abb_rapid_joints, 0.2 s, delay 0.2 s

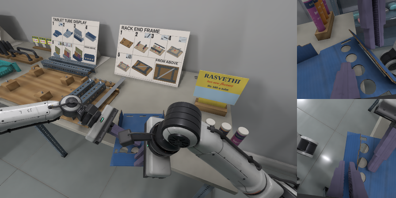R joints 45 4 -58 118 49 -106 161, 327 89 47, 9 37 -92, 96 21 18, 10. L joints 57 65 -80 106 -50 47 -87, 401 120 19, 0 -84 -55, -99 8 -11, 0. Torso joints 277. Base. Camera 150 18 474, 73 16 -67, 22 -98 0
T_ROB_R: MoveAbsJ [44.9,4.3,-58.1,117.8,49.0,-106.3,160.8], vmax, fine, tool0;
T_ROB_R: g_MoveTo 9.9;
T_ROB_L: MoveAbsJ [57.3,65.2,-80.0,105.9,-50.4,47.1,-87.1], vmax, fine, tool0;
T_ROB_L: g_MoveTo 0.0;
Set_torso [277.5];
Set_base [0.0,0.0,0.0];

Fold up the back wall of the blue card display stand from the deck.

T_ROB_R: MoveAbsJ [45.5,3.3,-55.8,107.7,52.6,-104.1,155.6], vmax, fine, tool0;
T_ROB_R: g_MoveTo 10.5;
T_ROB_L: MoveAbsJ [57.4,64.6,-81.1,105.5,-52.3,47.1,-86.0], vmax, fine, tool0;
Set_torso [276.7];
Set_base [0.0,0.1,0.0];
